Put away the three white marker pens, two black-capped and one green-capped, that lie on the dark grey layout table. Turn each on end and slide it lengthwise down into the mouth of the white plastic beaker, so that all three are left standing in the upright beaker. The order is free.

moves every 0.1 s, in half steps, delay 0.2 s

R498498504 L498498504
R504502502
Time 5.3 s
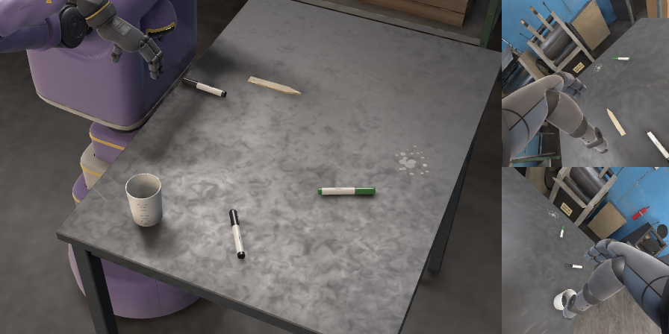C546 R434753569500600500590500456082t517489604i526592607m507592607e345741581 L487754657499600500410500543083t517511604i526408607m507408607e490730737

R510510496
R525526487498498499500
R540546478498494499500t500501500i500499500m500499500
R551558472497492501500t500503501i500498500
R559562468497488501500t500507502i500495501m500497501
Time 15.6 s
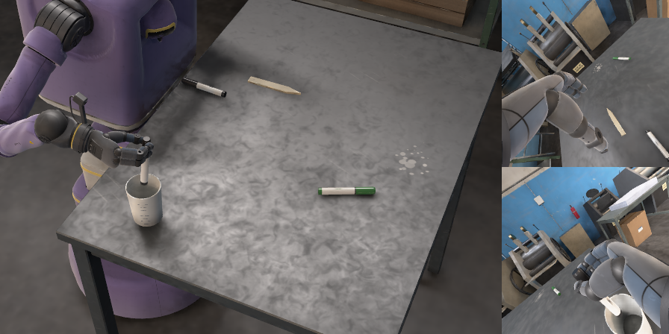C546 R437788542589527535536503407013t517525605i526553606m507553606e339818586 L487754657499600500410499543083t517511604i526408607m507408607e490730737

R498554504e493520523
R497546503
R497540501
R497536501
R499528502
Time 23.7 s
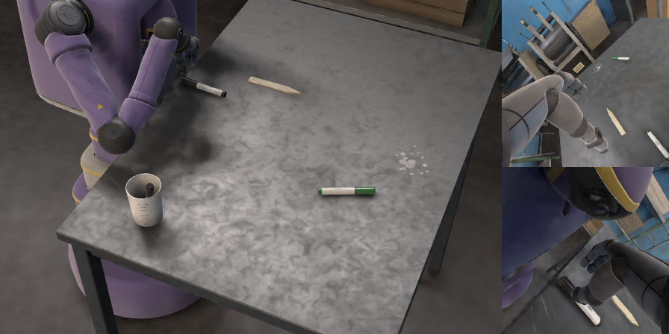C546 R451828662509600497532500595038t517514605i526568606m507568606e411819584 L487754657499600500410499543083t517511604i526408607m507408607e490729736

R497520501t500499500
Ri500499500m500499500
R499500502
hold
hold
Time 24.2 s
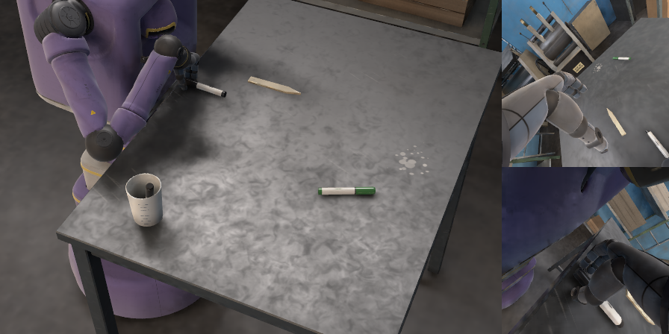C546 R451838662509600497533500594037t517514605i526566607m507566607e404823584 L487754657499600500410499543083t517511604i526408607m507408607e490729736

Rt500505500i500495500m500495500
hold
Ri500495500m500495500
Rt500504500i500495500m500495500
Ri500495500m500495500
Rt500503500i500495500m500495500
Rt500503500i500495500m500495500
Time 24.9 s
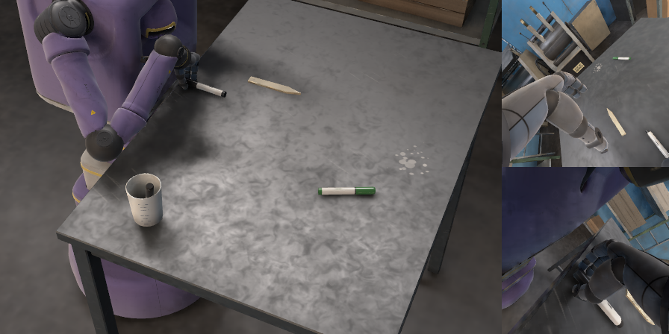C546 R451838662509600497533500594025t517519605i526560607m507560607e404823584 L487754657499600500410499543083t517511604i526408607m507408607e490729736

Rt500504500i500495500m500495500
Rt500501500i500495500m500495500
Rt500499500i500500499m500494500
Ri500501500m500494500
Rm500494500
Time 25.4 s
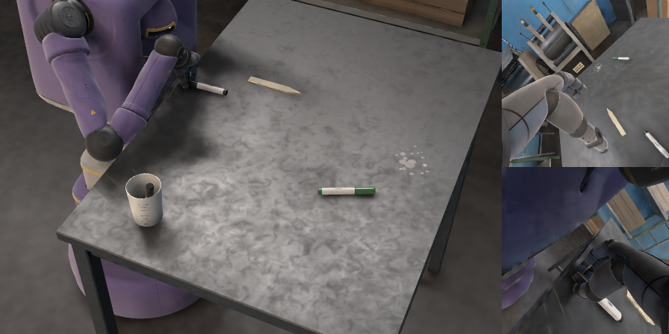C546 R451838662509600497533500594018t517521606i526554607m507554607e405823584 L487754657499600500410499543083t517511604i526408607m507408607e490729736

hold
hold
Rm500493499
hold
Rt500504500i500497499m500498499
Rt501510498i500494497m500496498
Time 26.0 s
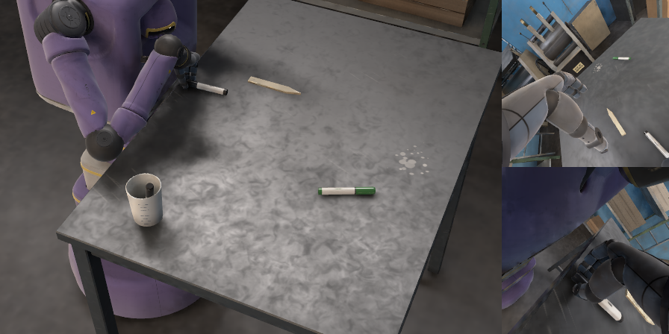C546 R451838662509600497533500594018t516519606i526553607m507553607e405823584 L487754657499600500410499543083t517511604i526408607m507408607e490729736

Rt501516497i500490496m500494498
Rt501516496i500490496m500494498
Ri500490496
Rt502515496m500494498
R497494501
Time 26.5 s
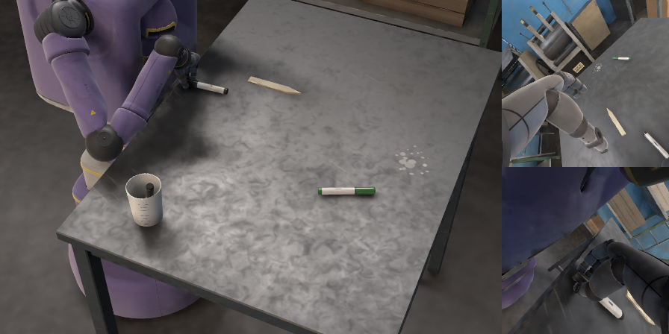C546 R451838662508600497533500594013t516523606i526551606m507551606e404823584 L487754657499600500410499543083t517511604i526408607m507408607e490729736

R497488501
R499470493
R497444481504502502500
R496426468511508505500
R493418454518516510500
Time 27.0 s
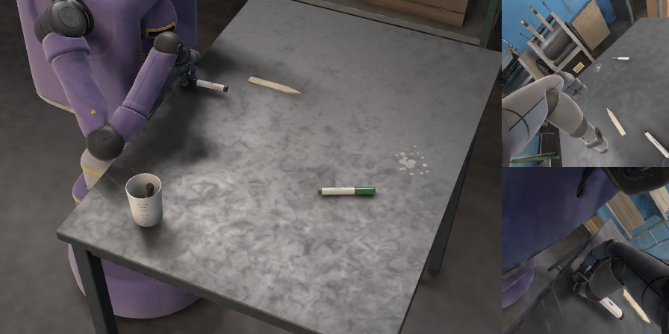C546 R451834660508600498533500594013t516522606i526551606m507551606e405822584 L487754657499600500410499543083t517511604i526408607m507408607e490729736

R490418446521522511500e461468464
R489424443525524513500
R490432441525526513500
R490434437525526513500
R491438433527524514500
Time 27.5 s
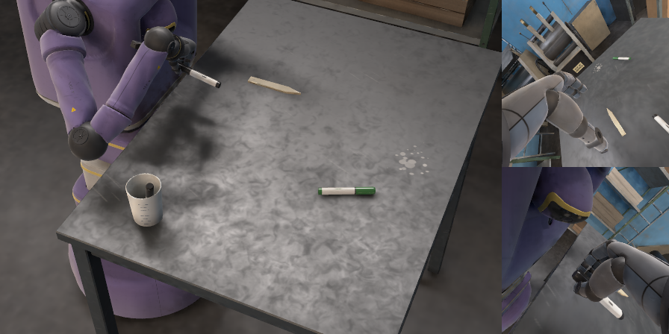C546 R449813647500599516550486585013t516522606i526551606m507551606e398812575 L487754657499600500410499543083t517511604i526408607m507408607e490729736

R491438429527524514500
R488440425524524515500
R486440425524526515500
R485442422525526513500
R483444421525524513500
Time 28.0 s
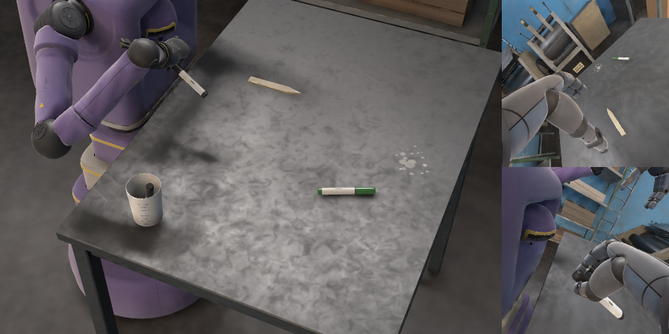C546 R446796627495591540571475566013t516522606i526551606m507551606e379804568 L487754657499600500410499543083t517511604i526408607m507408607e490729736

R483448421525524513500
R485452418525524513500
R486456416525524513500
R487460417526524515500
R487466417524524515500
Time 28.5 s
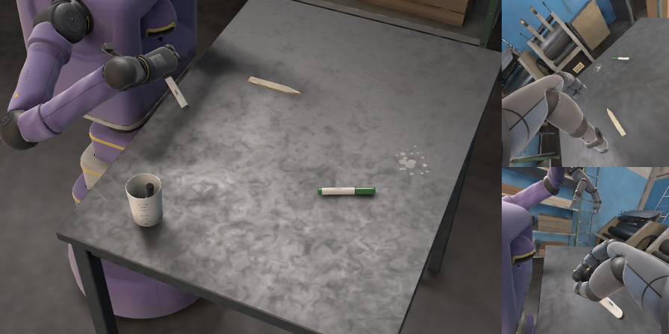C546 R442782605497578562587471541013t516522606i526551606m507551606e363795567 L487754657499600500410499543083t517511604i526408607m507408607e490730737

R486470414525526513500
R486474416525526513500
R487482418525524513500
R487486418525524513500
R488488421524524515500e503500499
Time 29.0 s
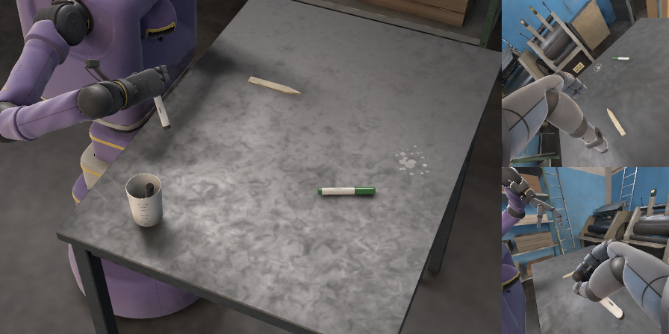C546 R439773581505561579597477512013t516522606i526551606m507551606e356790567 L486754657499600500410499543083t517511604i526408607m507408607e490730737

R488490425524524515500e507504499
R488496430525526513500e504502500
R488500432525526513500e500496500
R490504437525524513500e498494499
R492506442525524513500e503502499
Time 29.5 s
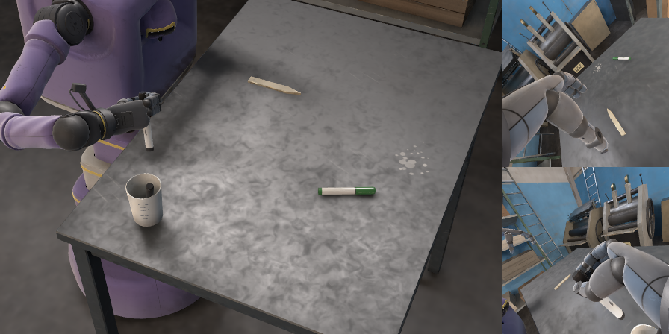C546 R437771559519541589598489484013t516522606i526551606m507551606e356790567 L487753657499600500410500543083t517511604i526408607m507408607e490729737

R493506449525526513500e504512500
R494510452525524513500e506512500
R496518453523522512500
R502520460516518509500
R506522476507508505500
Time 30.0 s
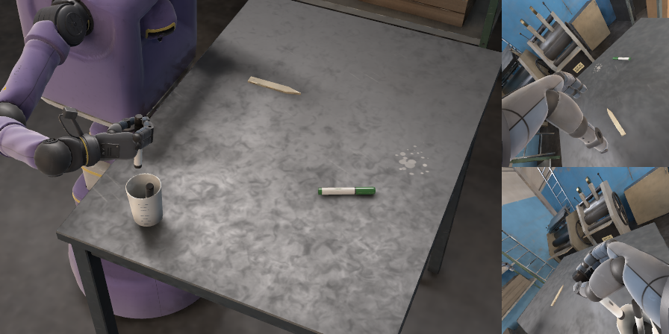C546 R435774543536522591592508462013t516522606i526551606m507551606e356790567 L486754657499600500410499543083t517511604i526408607m507408607e490730737

R506516492501502503500
hold
R498498504
hold
hold
hold
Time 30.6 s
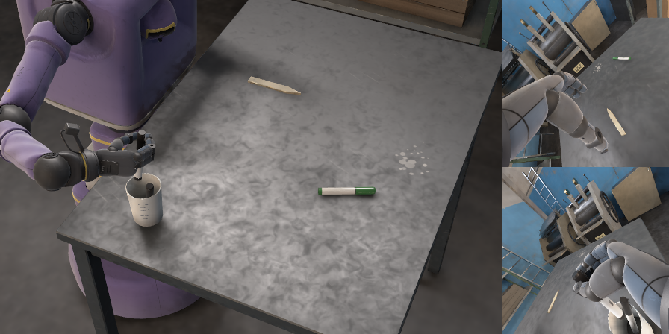C546 R437778537540519590589513457013t516522606i526551606m507551606e358792567 L487754657499600500410499543083t517511604i526408607m507408607e490730737

hold
R499496508
hold
Rt502516495i500492497m500495499
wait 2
R495504511501504498500
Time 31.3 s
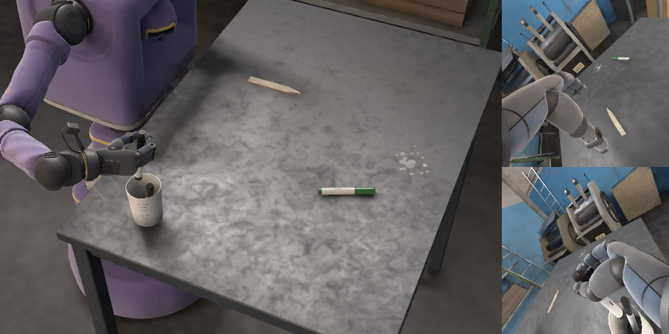C546 R437778538540519590589513457013t516523606i526551606m507551606e358792567 L487754657499600500410499543083t517511604i526408607m507408607e490730737

R495510517499510497500i500490496m500494498e467510512
R494512519496514498500e465522516
R492510518496516498500
R491510516496518498500
R489510515493524497500e478560527
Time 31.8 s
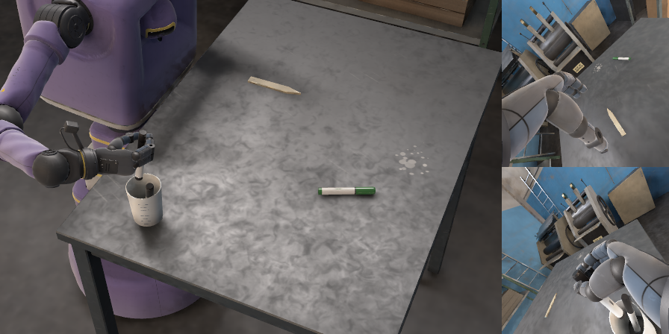C546 R437780540546519587587512451012t517524605i526552607m507552607e352794569 L486754657499600500410500543083t517511604i526408607m507408607e490729737

R488514519491530496500e476572537
R488520519492536494500
R486522518492538494500
R487526516491536496500
R489528517491536496500
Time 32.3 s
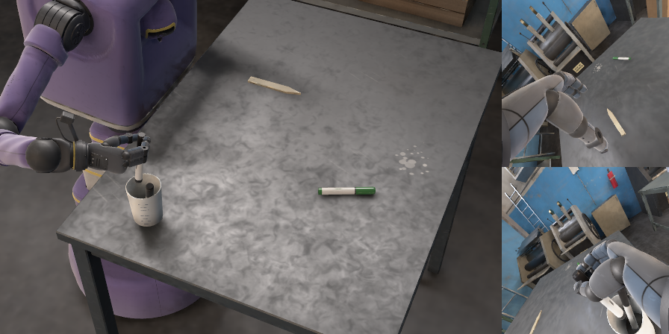C546 R435785543567522571572506430012t517524605i526552607m507552607e345811578 L487754657499600500410499543083t517511604i526408607m507408607e490730737

R491528516492536494500
R491528516492536494500
R490534513493536497500
R490544509493530497500
R491548505495520496500
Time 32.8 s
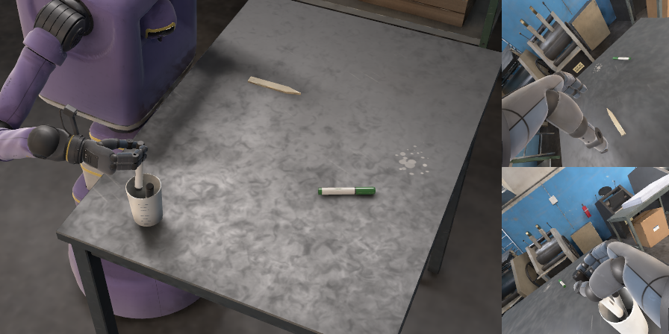C546 R432794546588524541543497410012t517524605i526552607m507552607e336823593 L487754657499600500410499543083t517511604i526408607m507408607e490730737

R493546501498510499500e494520530
R494542498e494510519
R494534498e499508513
R496524500
R497514503
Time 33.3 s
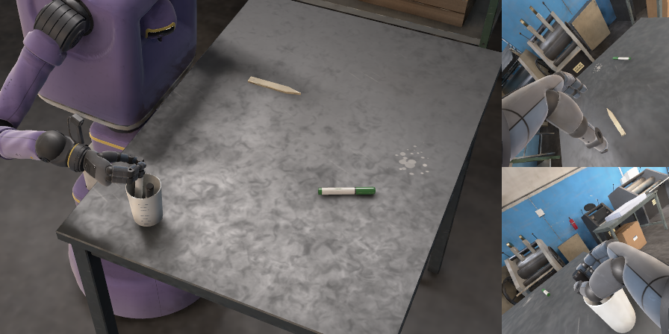C546 R431806545594523525528493404012t517524605i526552607m507552607e333830603 L487754657499600500410499543083t517511604i526408607m507408607e490730736

R498506504t500507498i500495498m500497499
Rt501500500i500499500m500499500
Rt500498500i500502500m500502500
Rt500496500i500505500m500505500
Rt500491500i500514499m500514499
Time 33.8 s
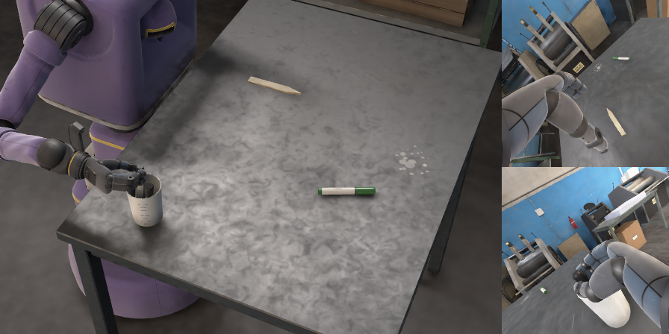C546 R430811545594523526528493404014t516523605i526552607m507552607e333832605 L487754657499600500410499543083t517511604i526408607m507408607e490730736

Rt500491500
Rt500497500i500508499m500508499
Ri500502500m500502500
hold
hold
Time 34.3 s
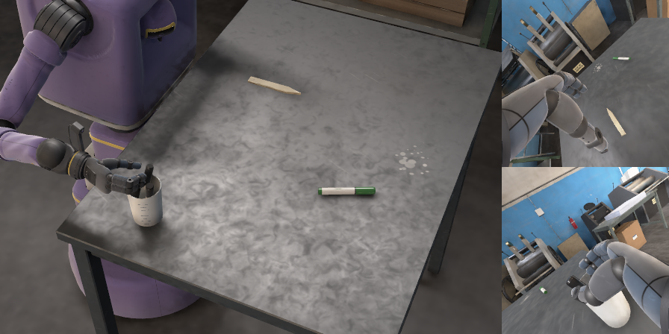C546 R430811545594523526528493404036t516514605i526565606m507565606e333832605 L487754657499600500410499543083t517511604i526408607m507408607e490730737

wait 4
R499496502
hold
hold
R491494501
R482490497
R467478495
R457462493
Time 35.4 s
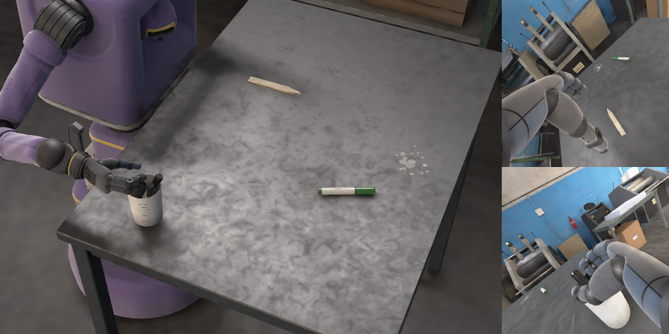C546 R430810545594523526528493404034t517516605i526565607m507565607e333831605 L487754657499600500410499543083t517511604i526408607m507408607e490730736

R466444503498500504500
R486436518496500509500
R524454541492500518500
R558480557490498528500t500499500
R580494562490498533500
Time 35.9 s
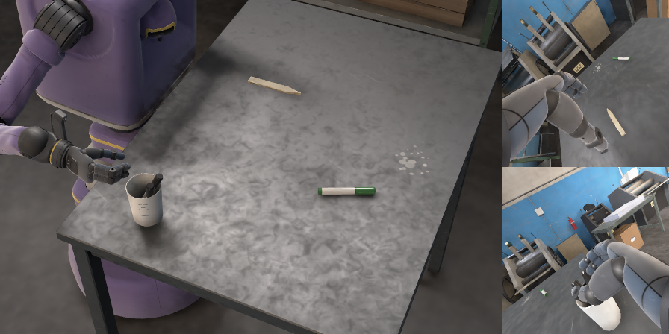C546 R422800545593527525528493404034t517516605i526565607m507565607e329827604 L486754657499600500410499543083t517511604i526408607m507408607e490730737

R590498560490500533500t500498500i500501500m500501500
R595498553490500528500
R593496548491500527500t500498500i500502500m500502500
R580496538493500523500e555394417
R566496530492500518500e550388434
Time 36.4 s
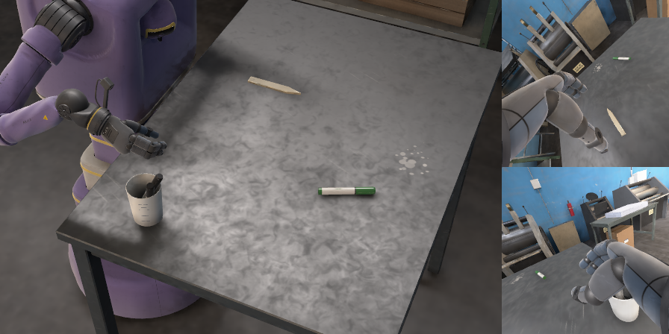C546 R443799559581554522531493405036t516514605i526566607m507566607e334813586 L487754657499600500410499543083t517511604i526408607m507408607e490730736

R558498527493500517500t500498500i500502500m500502500e553378446
R551496519494500515500
R543498512496500514500e552344479
R541498511497500512500e561366493
R544498514497500512500e570398499
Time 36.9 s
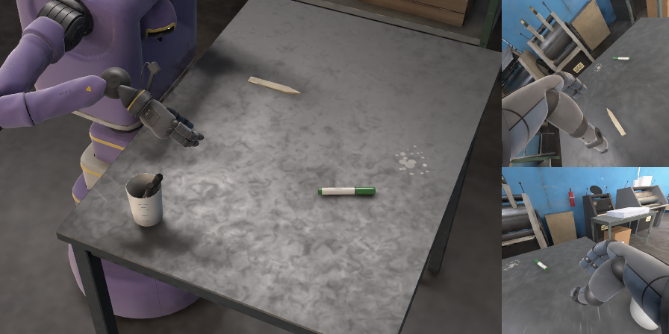C546 R462799566570569518532492406040t516512605i526568607m507568607e349780569 L487754657499600500410499543083t517511604i526408607m507408607e490730737

R551498513496500514500t500499500i500501500m500501500e580422501
R576496510494500519500e610422507
R598494509491498527500t500498500i500502500m500502500e640416522
R609490505489498530500
R606484497488500529500
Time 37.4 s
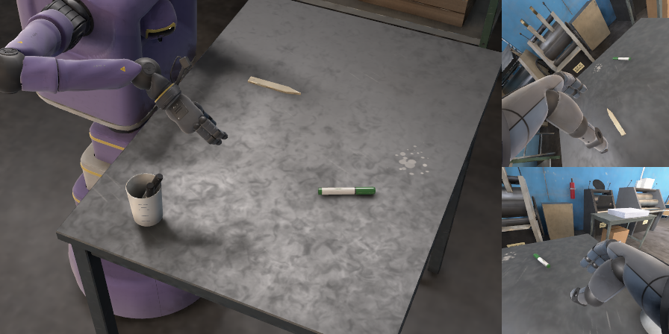C546 R476800568559579515533493406042t516511605i526569607m507569607e370752568 L486753657500600500410500543083t517511604i526408607m507408607e490730736

R601480488488500528500e626484540
R592478482491500527500e609520529
R568484483493500521500e587524526
R549486488495500513500e563524520
R543486492494498508500e551540508
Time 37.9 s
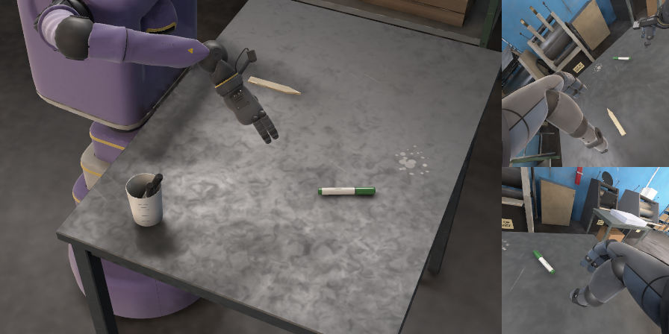C546 R504797566535593508536494407045t516510605i526570607m507570607e405742579 L487754657499600500410500543083t517511604i526408607m507408607e490729736

R535490493496500509500e547564496
R525494493497500507500e538572492
R511496494498500504500e521548496
Re511522500
hold
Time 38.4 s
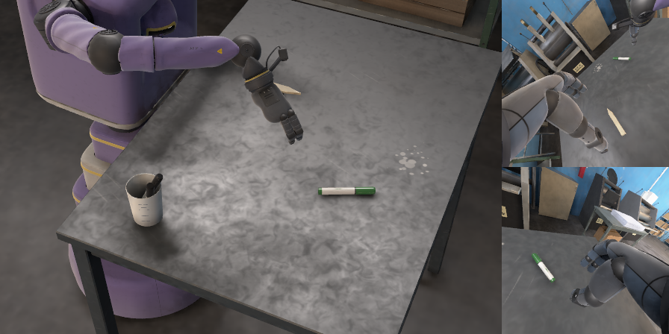C546 R515795563525597505537495407045t516510605i526570607m507570607e419754580 L487754657500600500410500543083t517511604i526408607m507408607e490729737

hold
hold
hold
R486496498497498497500
R469494496497494492500e462494477
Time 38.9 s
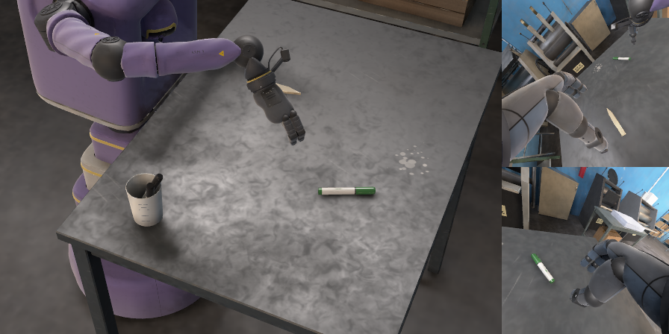C546 R516795562524597504537495407045t516510605i526570607m507570607e419756580 L486754657499600500410500543083t517511604i526408607m507408607e490730736

R443490491495490485500e426482464
R424486490492484477500e398478459
R411488489491480475500e379484462
R404486490492480473500e372496468
R402488491490478472500e366526472
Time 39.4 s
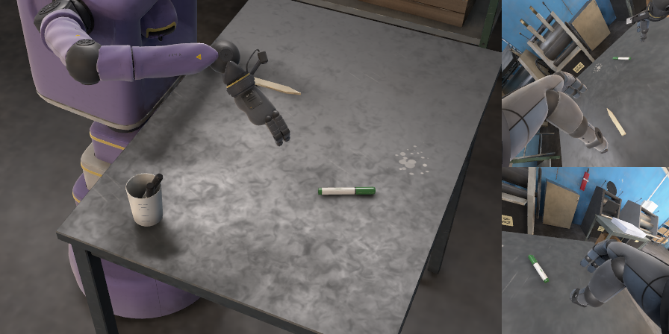C546 R505794560534594502543486411045t516510605i526570607m507570607e403753572 L487754657499600500410499543083t517511604i526408607m507408607e490729737

R402490491491478470500
R404492492491480470500
R405488494491482470500
R406488497489482469500
R406490497489482469500
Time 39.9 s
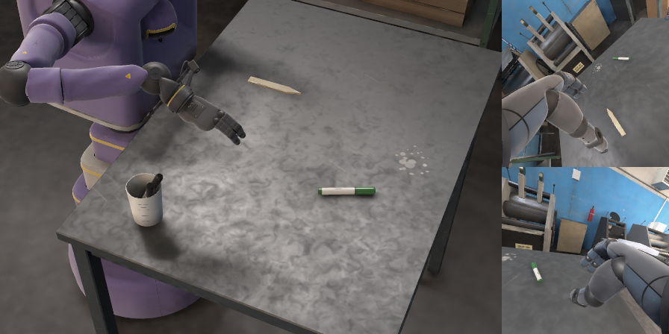C546 R480791556558581503553466422045t516510605i526570607m507570607e366763566 L486754657499600500410499543083t517511604i526408607m507408607e490730736

R408492498489484469500e400602547
R409494499490484467500e408586559
R410498501490486467500
R415496505490488467500
R427496513491494466500
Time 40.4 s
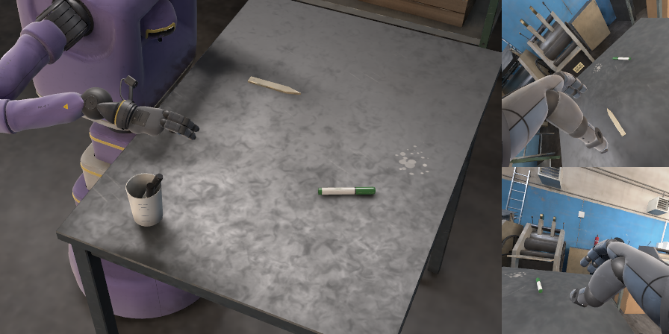C546 R455789555579561507551442436045t516510605i526570607m507570607e336791576 L487754657499600500410499543083t517511604i526408607m507408607e490730737

R442500519491498466500
R478504521496504479500
R513508521501510492500
R531506520502510496500e549590512
R532508522503510497500e554578512
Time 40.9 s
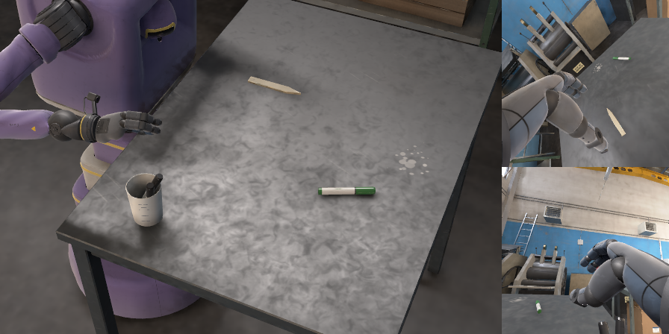C546 R439789558592538506534425443045t516510605i526570607m507570607e323807592 L486754657499600500410499543083t517511604i526408607m507408607e490730737

R538508523504512502500
R557506520507516509500
R573502518509518515500
R583500515511518520500
R588498513512516523500
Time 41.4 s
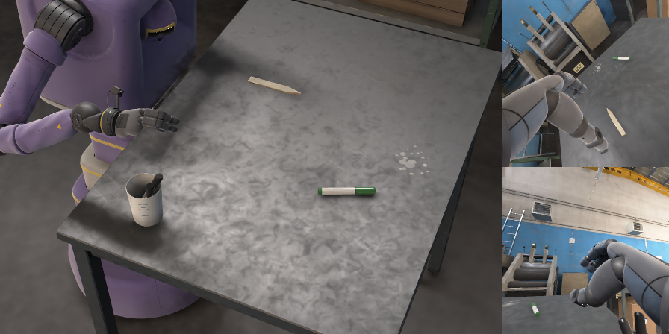C546 R450791563592538497527428436045t516510605i526570607m507570607e341829594 L486754657500600500410500543083t517511604i526408607m507408607e490730736

R589498511511516524500e608468439
R584498507511516524500e598448437
R584500503512514527500e610456455
R587502500514512530500e628468480
R591500500514512530500e634468496
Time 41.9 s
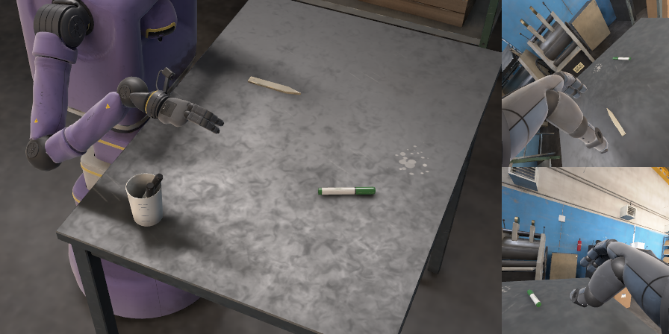C546 R474793565581557488530442424045t516510605i526570607m507570607e371827581 L487754657500600500410500543083t517511604i526408607m507408607e490729736

R594496498513512531500
R592492498515510532500
R591492495515508532500
R587494494515508532500
R581494493514506530500
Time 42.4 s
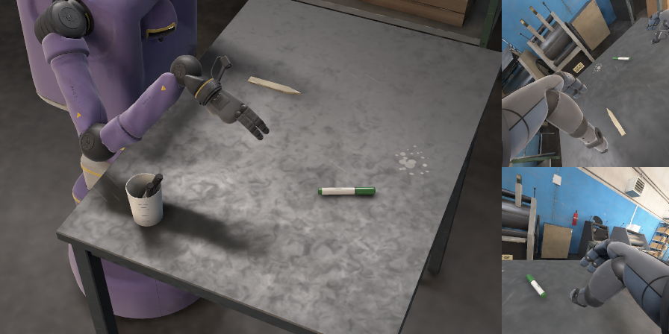C546 R499794563559580489535463414045t516510605i526570607m507570607e406817580 L487754657499600500410499543083t517511604i526408607m507408607e490730736

R574496494512506527500
R564496492511504524500
R553494492509502521500
R545496491508502517500
R541496491507502514500
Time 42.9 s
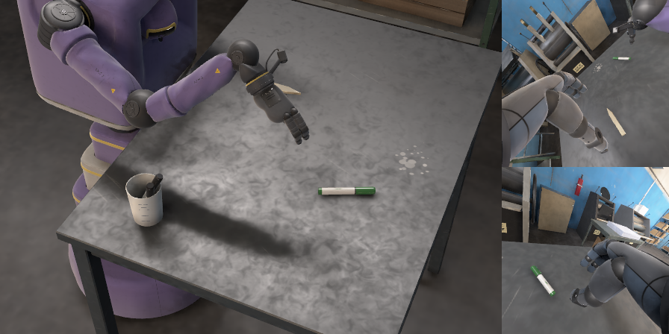C546 R520794561534594498537484408045t516510605i526570607m507570607e432798589 L487754657499600500410499543083t517511604i526408607m507408607e490730736

R531496494506502511500
R516496498502502505500
R504498502499500502500
R499498502500500500500
hold
